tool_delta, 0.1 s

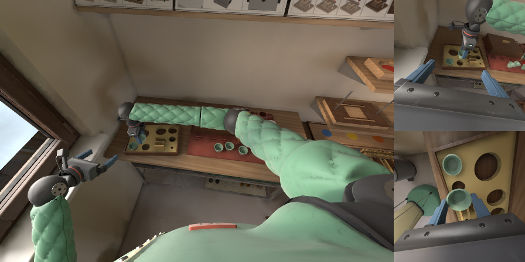R -316 736 521, 1 100 0, 2 0 100, 55. L -392 581 318, 19 50 84, 98 0 -22, 110. Base. Head -13 52. Camera 867, 0 79 61, 100 0 0

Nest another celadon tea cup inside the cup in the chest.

R545500503500500500497 L500500500 E501500
